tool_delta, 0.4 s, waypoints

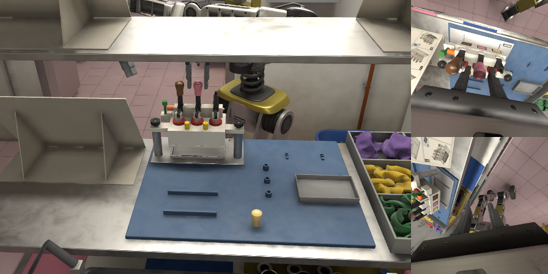R -275 581 1336, 36 88 -30, -57 46 68, 36. L -31 520 1103, -2 99 -16, 100 1 -7, 39. Base. Camera 1637, -1 54 84, 100 2 0

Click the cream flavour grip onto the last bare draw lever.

R500500500 L499500494500500500500 B500500500
